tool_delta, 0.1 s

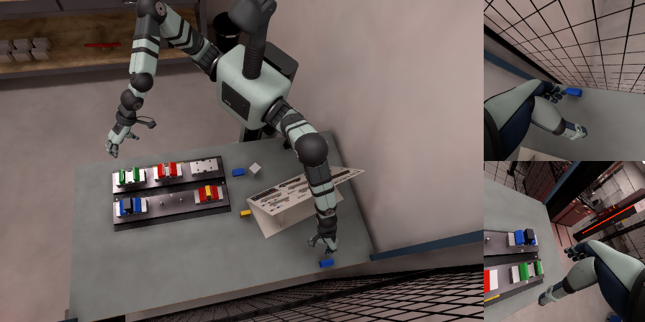R -348 950 477, 0 100 0, -68 0 -73, 81, tips 13 -10 103, 18 89 104, 3 90 105, -11 90 102. L 385 1101 151, -28 96 -6, -86 -22 45, 70, tips 12 2 104, 17 -81 106, 3 -81 105, -10 -81 102. Base. Camera 2129, 7 91 41, 100 -8 0

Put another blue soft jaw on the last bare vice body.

R500500500500500500500 L503462518516512474501t500500500i500500500m500500500r500500500 B500500500
